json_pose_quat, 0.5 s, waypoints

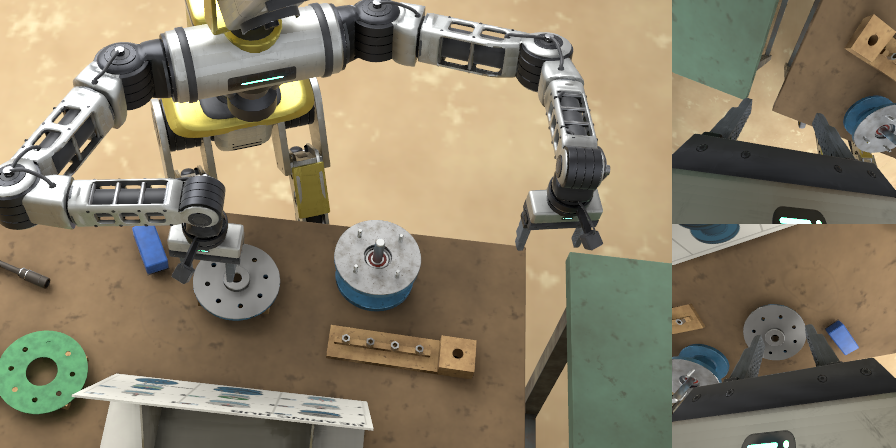R 385 -159 942, 0 0 -100, -38 -92 0, 58. L 486 393 971, 0 0 -100, -19 -98 0, 85. Base. Camera 1249 -288 2466, -50 20 -84, 28 96 6
{"right": {"position": [0.385, -0.159, 0.942], "rotation": [0.002, -0.981, 0.196, 0.003], "gripper": 0.058}, "left": {"position": [0.486, 0.393, 0.971], "rotation": [0.002, 0.995, -0.095, 0.000], "gripper": 0.085}, "base": [0.000, 0.000, 0.000]}

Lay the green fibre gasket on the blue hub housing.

{"right": {"position": [0.386, -0.274, 0.927], "rotation": [0.001, -0.981, 0.196, 0.002]}, "left": {"rotation": [0.002, 0.995, -0.095, -0.001]}}
